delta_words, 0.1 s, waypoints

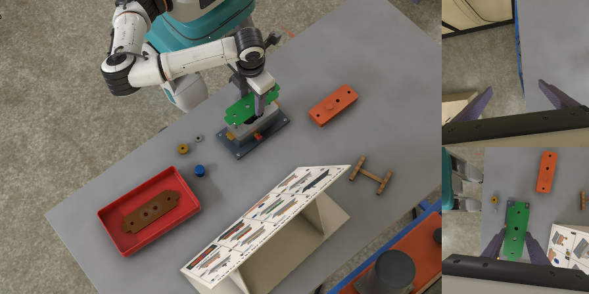R -4 1490 849, 0 100 0, 61 0 -79, 55. L 511 1503 1215, 0 100 0, -76 0 -65, 128. Base. Camera 2562, -5 90 43, 100 6 0

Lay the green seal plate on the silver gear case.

R down 4 tipaway 0 close 10 L right 0 B500500500
